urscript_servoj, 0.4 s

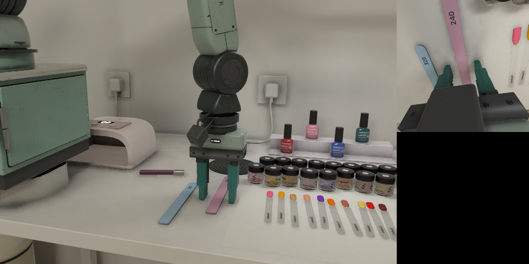R joints -5 57 8 115 -37 11 -45, 403 49 12, 0 0 -100, 100 1 0, 44. Camera 535 -553 282, -26 93 -24, 96 27 0
servoj([-0.0798, 0.9947, 0.1363, 2.0025, -0.6522, 0.1897, -0.7803])
rq_move(136)

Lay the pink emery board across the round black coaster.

rq_move(254)
